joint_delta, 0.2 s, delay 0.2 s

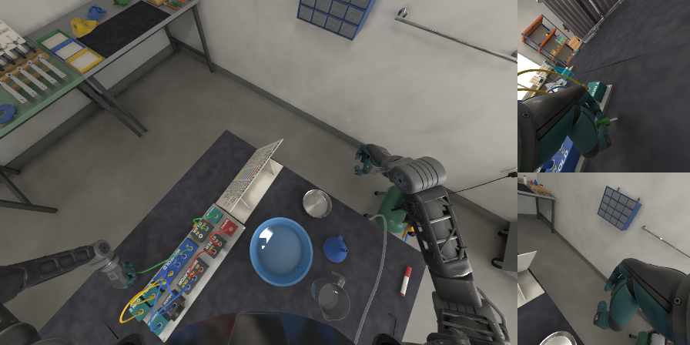R joints -7 45 6 127 34 -78 39, 469 -348 381, 4 16 -99, 97 -24 0, 12, tips 17 28 107, 17 66 107, 7 44 74, -10 41 66. L joints 39 74 -119 72 125 -50 164, 73 560 50, 4 -19 -98, 97 25 -1, 1, tips 17 -35 105, 18 -58 107, 7 -45 63, -10 -42 56. Torso joints 559. Base. Head 0 69. Camera 216 0 947, 36 0 -93, 0 -100 0

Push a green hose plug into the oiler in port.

R500501501500501499500499t500500500i500500500m500500500r500500499 L511406546326642317269499t503484491i504517489m500500500r500501500 B500500500
